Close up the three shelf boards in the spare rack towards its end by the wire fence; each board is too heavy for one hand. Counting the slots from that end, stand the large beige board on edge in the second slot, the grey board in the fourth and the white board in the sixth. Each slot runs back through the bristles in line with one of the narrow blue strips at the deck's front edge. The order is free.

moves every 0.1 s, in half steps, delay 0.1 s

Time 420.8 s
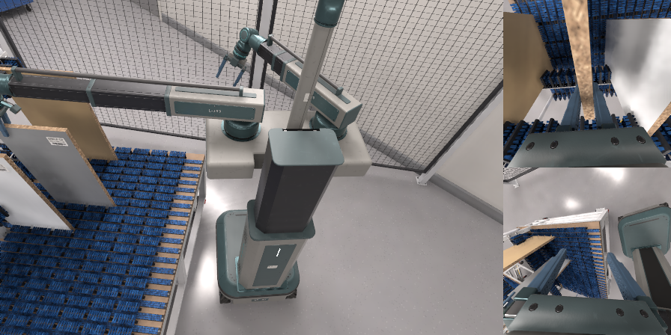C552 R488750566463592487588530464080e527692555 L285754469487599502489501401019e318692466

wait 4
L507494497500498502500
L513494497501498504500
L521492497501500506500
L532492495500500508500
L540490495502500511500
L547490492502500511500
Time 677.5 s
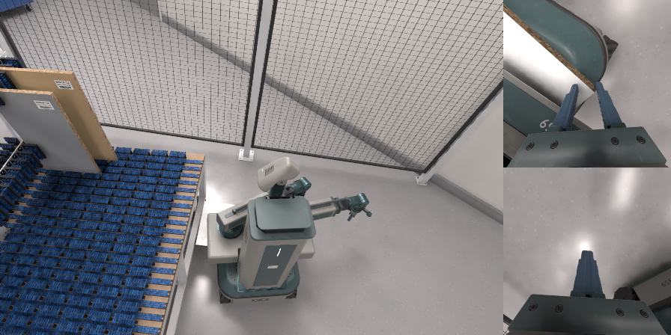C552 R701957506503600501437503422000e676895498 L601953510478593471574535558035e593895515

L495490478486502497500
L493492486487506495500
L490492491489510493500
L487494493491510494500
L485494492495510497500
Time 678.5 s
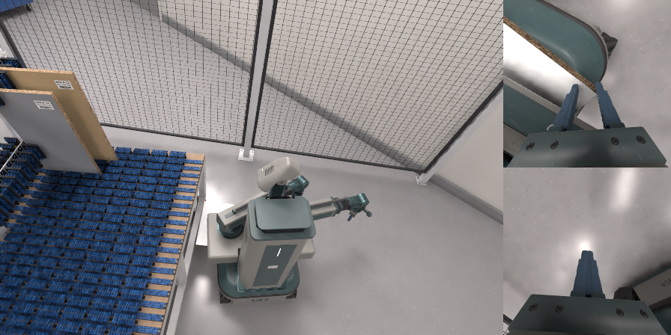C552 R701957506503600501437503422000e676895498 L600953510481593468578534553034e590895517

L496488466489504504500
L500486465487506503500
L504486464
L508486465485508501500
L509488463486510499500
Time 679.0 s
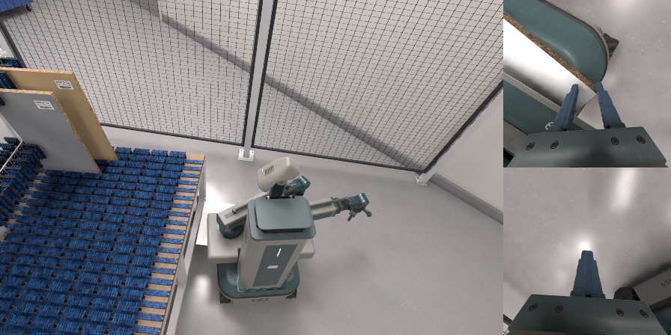C552 R701957506503600501437503422000e676895498 L601953510478592469577536552034e593895517

L509488463
L509488463486508499500
L509488463484510498500
L509488463
L507488463486508499500
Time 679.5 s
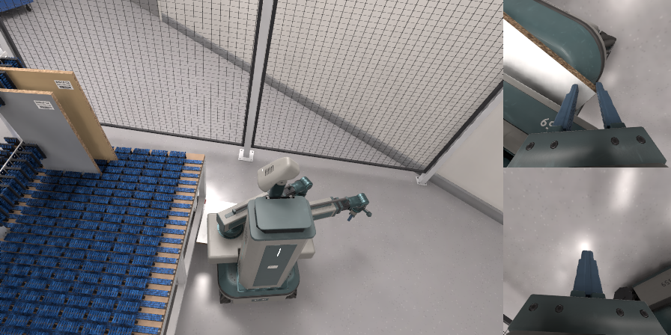C552 R701957506503600501437503422000e676895498 L603953509477592469579536549034e596895516

L507488463486508499500
hold
hold
hold
L500488463486510499500
L506488464486512499500
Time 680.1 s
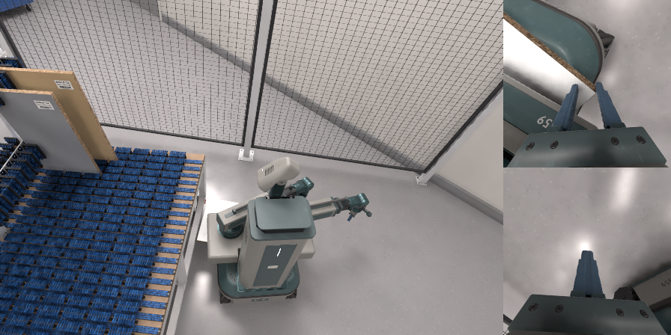C552 R701957506503600501437503422000e676895498 L605953509477593470580536548034e598895516

L509488461484514498500
L509488461484514498500
L507488463484514498500
L507488463484514498500
L507488463484514498500
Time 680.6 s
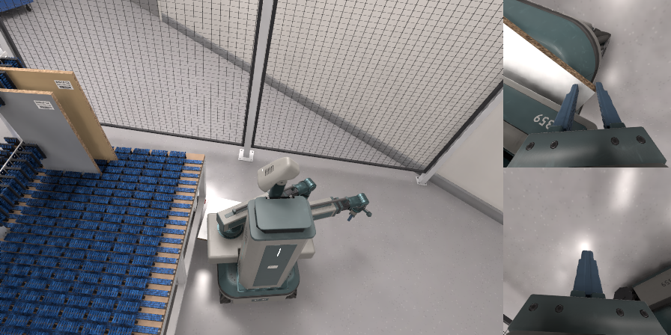C552 R701957506503600501437503422000e676895498 L608953508476593471584535542034e601895515

L507488461486512499500
L507488461486512499500
L505488462484514498500
L503488462
hold
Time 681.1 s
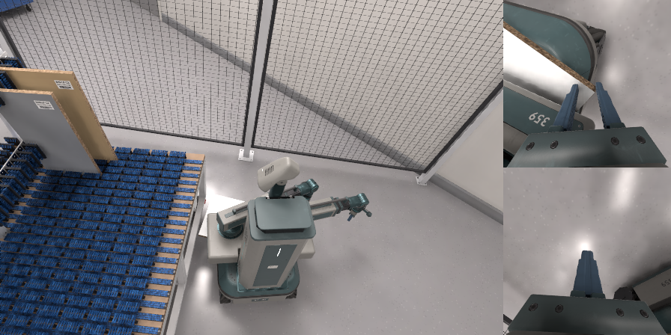C552 R701958506503600501437503422000e676895498 L611953507475593472587534535034e605895514

hold
hold
L494490474488506499500
L496490483
L498492491490506498500
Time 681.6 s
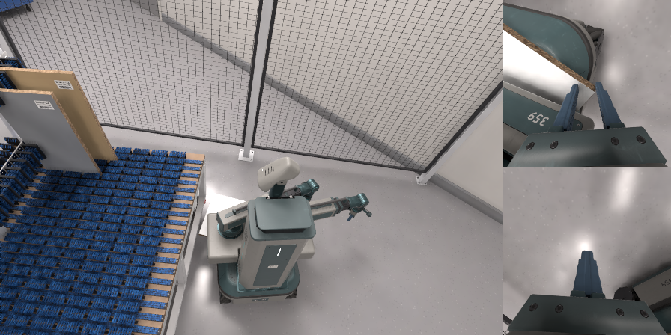C552 R701958506503600501437503422000e676895498 L611953507475593472588534534033e605895514

L500494500494504499500
L499496514
L500496529498500500515
L497498547
L496498554
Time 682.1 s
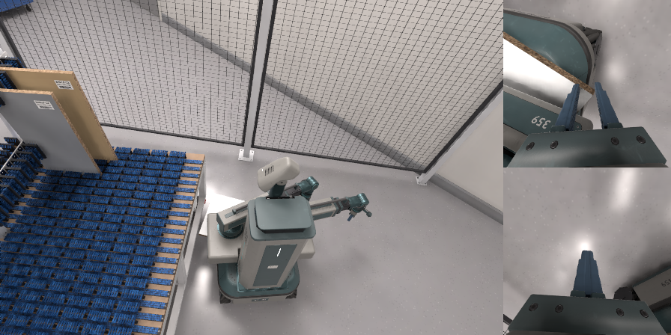C552 R701957506503600501437503422000e676895498 L611952513476592470589534531030e605895520

L495498538
L497498514500500500485
hold
L500498500
hold
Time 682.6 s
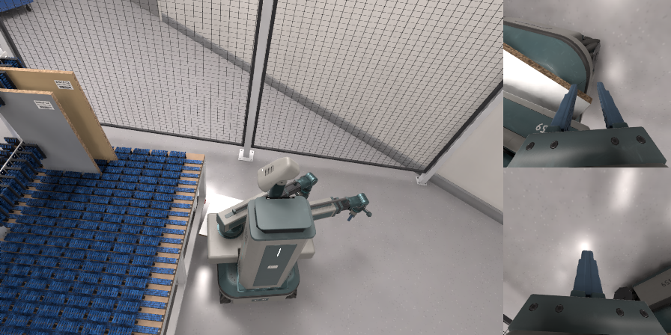C552 R701957506503600501437503422000e676895498 L611952518476592469589534531029e605895524

hold
hold
L480500532502500499530
L460502565505498495500
L449504579505498495500
L447504578507498496500
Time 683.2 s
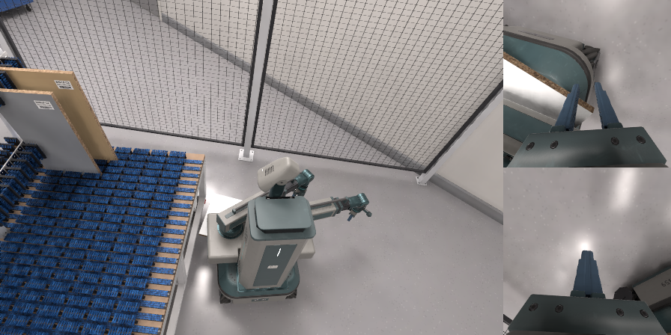C552 R701957506503600501437503422000e676895498 L604953529478593471589531533043e598895532

L446504576507498496500
L438502572507498497500
L427500567503498497500
L414500562501498496500
L407498556499498496500
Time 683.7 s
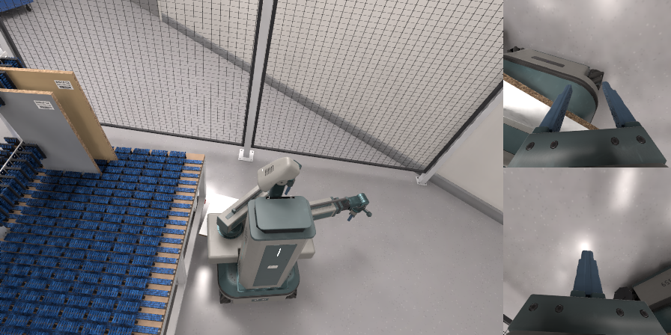C552 R701957506503600501437503422000e676895498 L587954547483595474589526536059e581895545

L404498552499498496500
L403498545499498496500
L403498539499498498500
L400498534499496498500
L399498530499496496500
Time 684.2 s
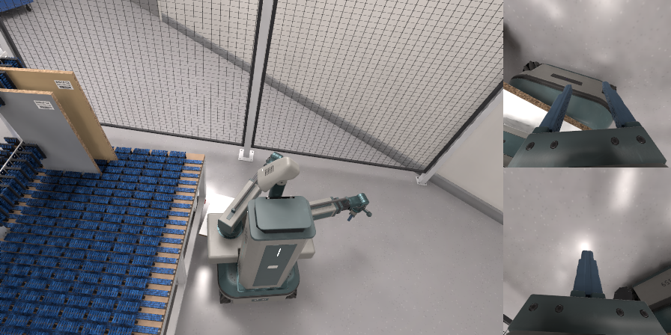C552 R701957506503600501437503422000e676895498 L562954559487595472589523538059e557895555

L400498524499498496500
L399498518499498498500
L398498513499498498500
L399498510499496496500
L402498508499492498500
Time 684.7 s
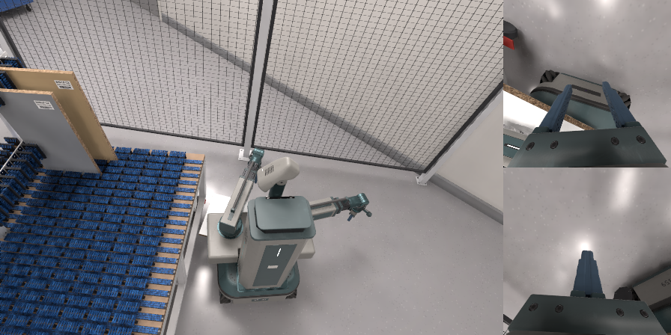C552 R701957506503600501437503422000e676895498 L536954564492595470589520540059e533895559

L402498508499488498500
L400496506498486500500
L401496502498484500500
L402496498498484500500
L403496492499484498500
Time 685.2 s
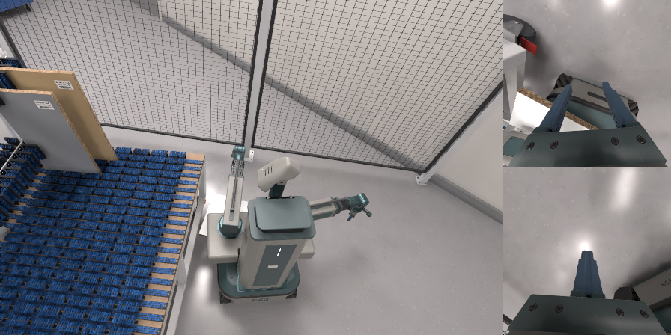C552 R701957506503600501437503422000e676895498 L510954565499595467584519551059e510895561

L403496486499484498500
L404496482499484498500
L407496476498484500500
L413496476498486500500
L446498483500492500500
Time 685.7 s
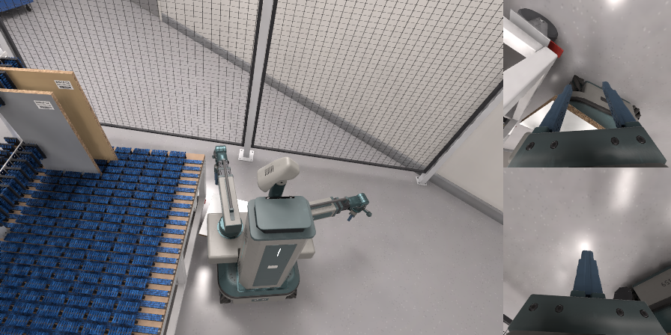C552 R701957506503600501437503422000e676895498 L485954560506594466576518563059e487895557

L481498494
hold
L500498500500500500500
hold
hold
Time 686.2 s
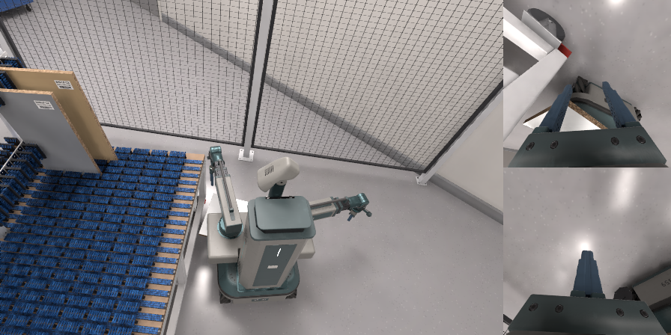C552 R701957506503600501437503422000e676895498 L483954559507594466575517564059e484895556

R500504500e500508500 L500506500e501508502
R500514500e500516500 L500514500e502516500
R500516500e500518500 L500516500e501518502
L500508500
hold
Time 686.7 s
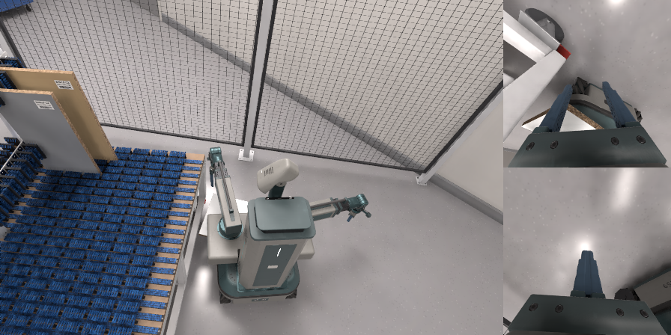C552 R701960506503600501437503422000e676897498 L483956559507594466575517564059e484897556

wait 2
L500498498500500500520
L501500494500502502500
L504500493501504502500
L504500491501504502500
L505500489501504504500
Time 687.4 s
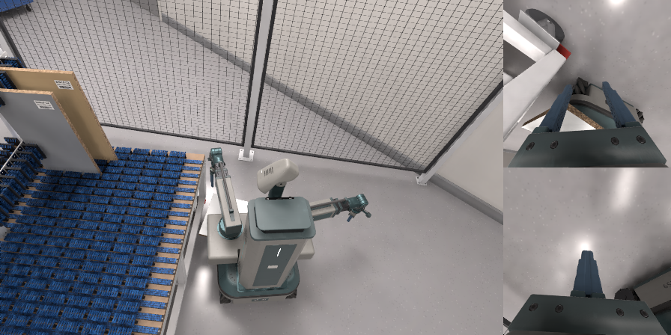C552 R701960506503600501437503422000e676897498 L484956558505594467576518562073e486897555

L505500489501504504500
L505500489501504504500
L503500488500504502500
L503500488500504502500
L504500491501504502500
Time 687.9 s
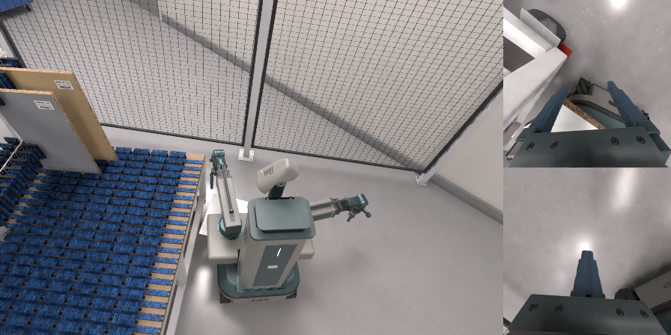C552 R701960506503600501437503422000e676897498 L485957555501595468578520560079e489897551

L504500491501504504500
L502500490
L501500488
L501500488
L499500487
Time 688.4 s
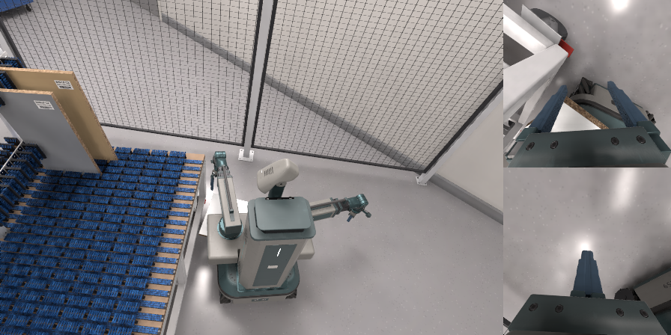C552 R701960506503600501437503422000e676897498 L485957552498595468578521558079e491897548

L498500489
L499500487
L499500487
L497500487
L496500489
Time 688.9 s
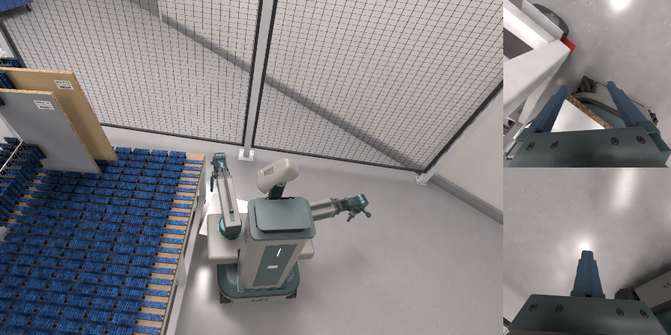C552 R701960506503600501437503422000e676897498 L485957549498595468578521558079e491897545

L498500489
L499500487
L499500487
L499500487
L499500487
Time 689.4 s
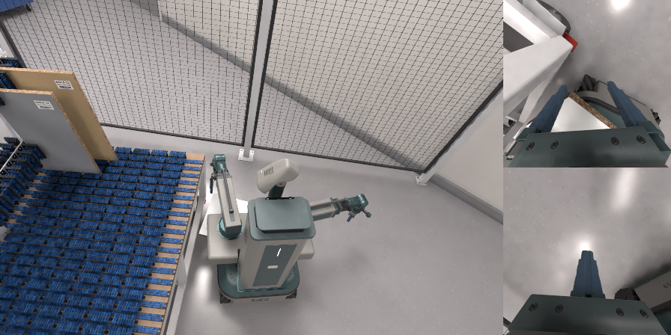C552 R701960506503600501437503422000e676897498 L484957546498595468578521558079e491897542

L499500487
hold
hold
hold
L503500495499500496500
L508498494499500494500
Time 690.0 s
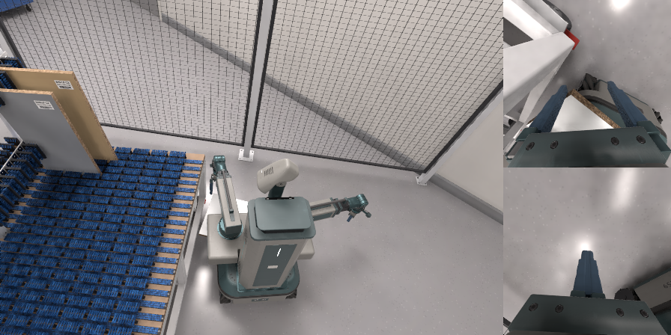C552 R701960506503600501437503422000e676897498 L484957545498595468578521558079e490897540

L510498494
L511498498
L515498499
L518498502499500498500
L520500503499500496500
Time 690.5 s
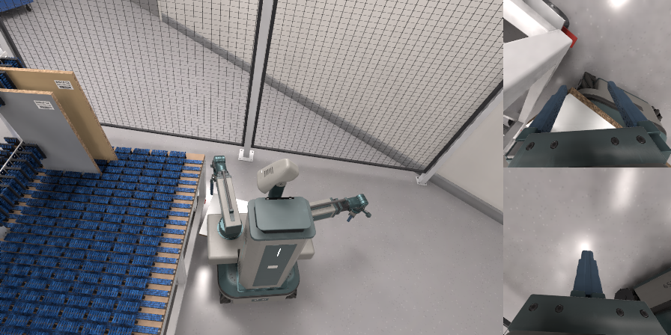C552 R701960506503600501437503422000e676897498 L486957544499595468580520557080e492897540

L519500505501500496500
L522500509502500499500
L525502514502502499500
L527502515502502499500
L527502515502502499500
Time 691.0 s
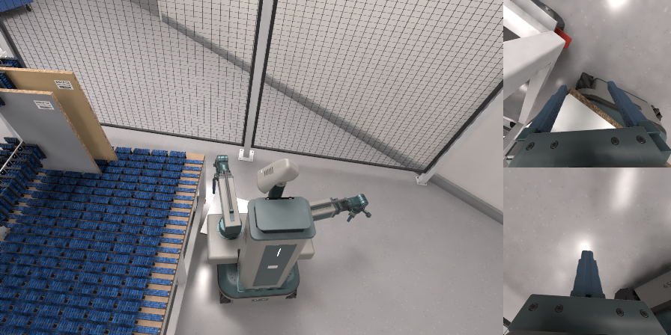C552 R701960506503600501437503422000e676897498 L490957547498595469582519554080e495897542

L525502514502502499500
L524500514503502497500
L518500510
hold
hold
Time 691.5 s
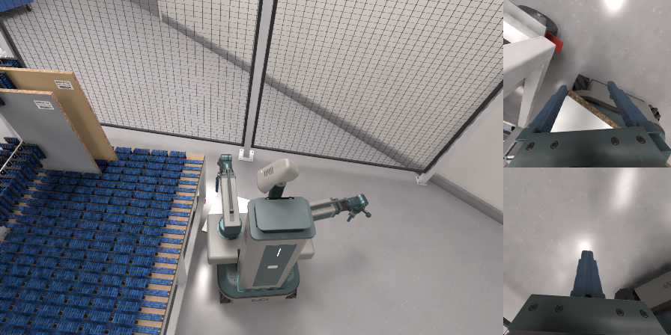C552 R701960506503600501437503422000e676897498 L494957550497596471583518552080e498897544

hold
L500498498497496495500
L495496497495496495500
L492496490494496492500
L493496484496496493500
L499498487
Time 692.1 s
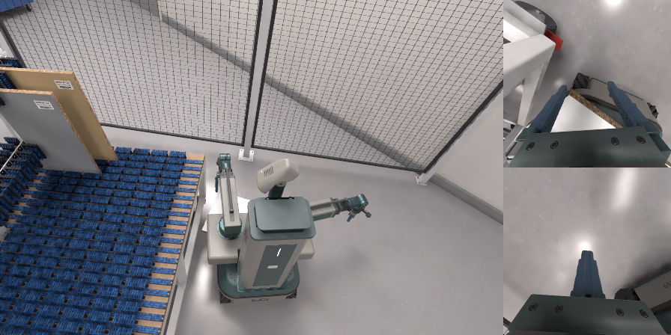C552 R701960506503600501437503422000e676897498 L493957549502595468583517553079e495897544

L506498493
L510498500499502498500
L515498506
L520498511499502498500
L525498514499502498500
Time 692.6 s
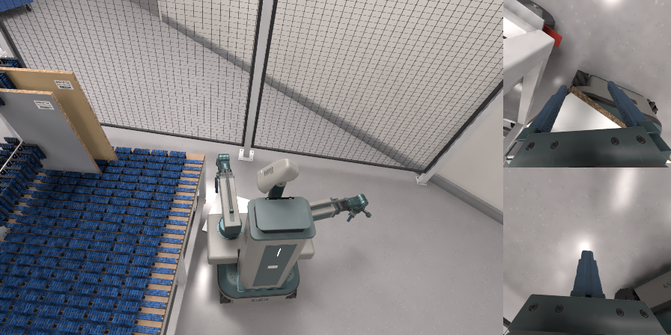C552 R701960506503600501437503422000e676897498 L494956548502594467584516552080e497897545

L531498517500504498500
L535500518500504498500
L538500521500506498500
L539498519499506496500
L539498519499504496500
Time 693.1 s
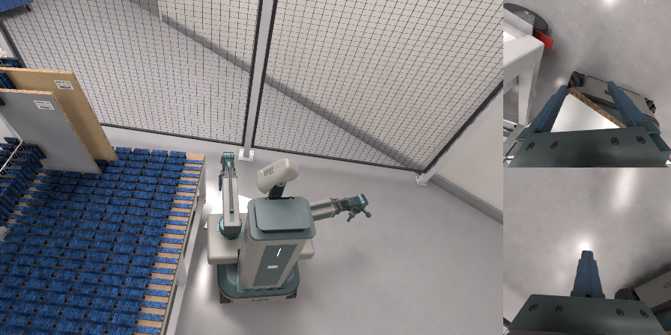C552 R701960506503600501437503422000e676897498 L501956553500594467587517547080e503897550

L539500519500504498500
L541500520500504498500
L538500515501504496500
L527498508
hold
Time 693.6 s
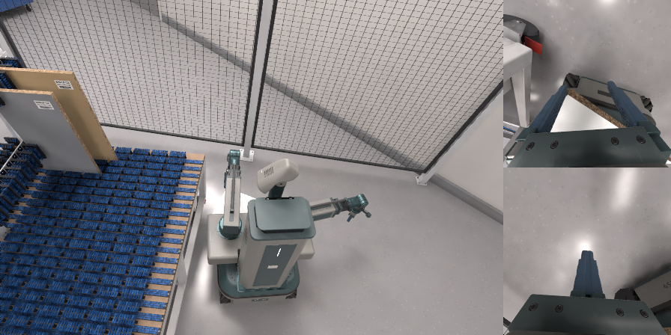C552 R701960506503600501437503422000e676897498 L509957558498594467590516542080e510897554

L508498500499498498500
hold
L504498499
L496500499500494498500
L488500497502492499500
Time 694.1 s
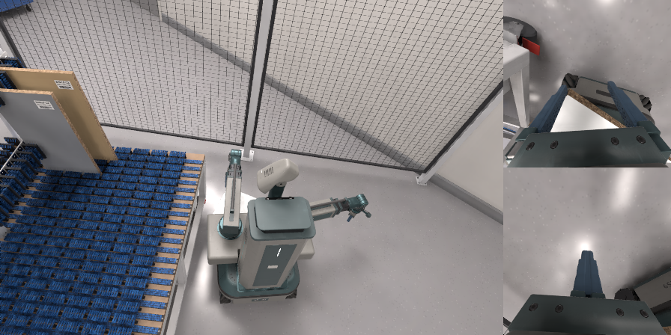C552 R701960506503600501437503422000e676897498 L510956558499594467590516541080e509897554

L485500484
L488500473
L495498476
L505498489
L511498498
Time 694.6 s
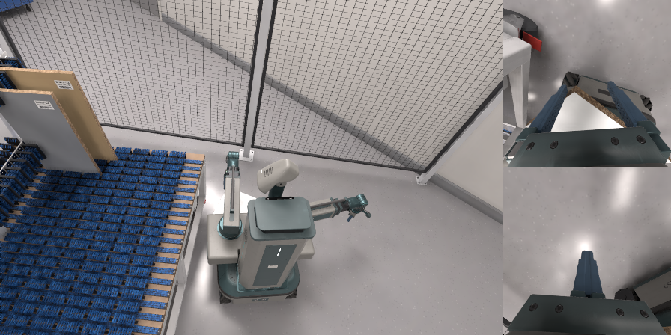C552 R701960506503600501437503422000e676897498 L507957554500595468588515545079e507897549

L514498503500502500500
L521498509
L528498511499502498500
L534498512499504498500
L538498513500506498500
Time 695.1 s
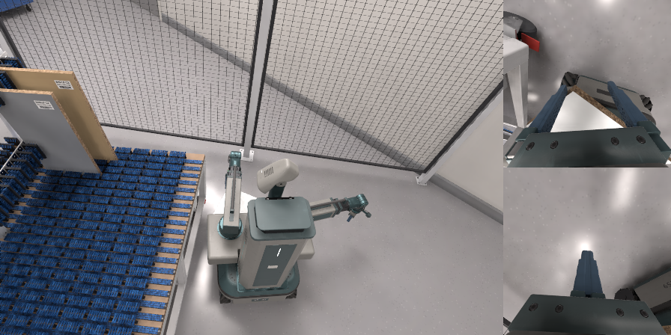C552 R701960506503600501437503422000e676897498 L511957556498595468590516542080e512897552

L540500515500506498500
L542498516499506498500
L542498514499504498500
L540498511499504498500
L539500511501504496500
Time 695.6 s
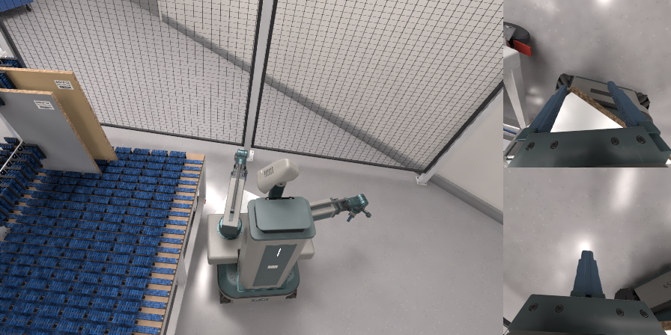C552 R701960506503600501437503422000e676897498 L520957560496595468592516536080e520897556

L539500511500504498500
L535498508499504498500
L532498505499502498500
L522500503
hold
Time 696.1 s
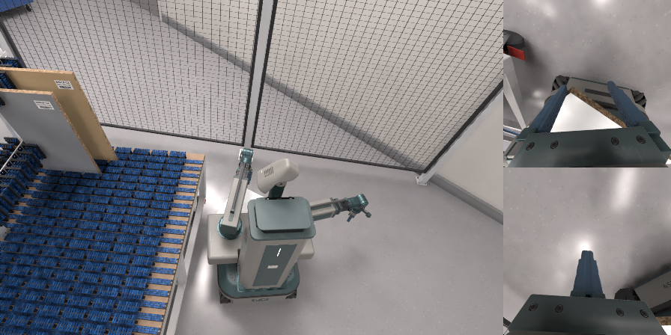C552 R701960506503600501437503422000e676897498 L527957562494595468594516531080e526897558

hold
hold
L497498503
L486498507
L479498512
L474498515
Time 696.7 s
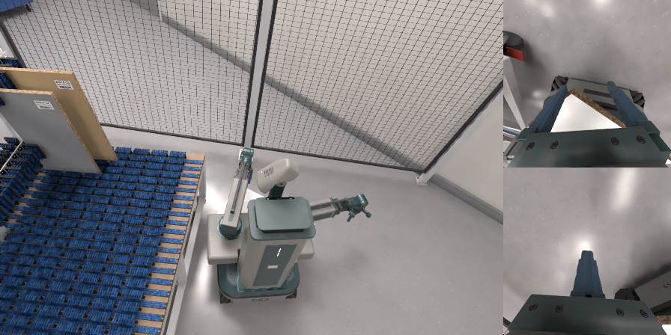C552 R701960506503600501437503422000e676897498 L526957563495595468594515531079e524897559

L459500527501486504500
L443500540502474509500
L434498546502466511500
L435498542502466511500
L456498523500464510500
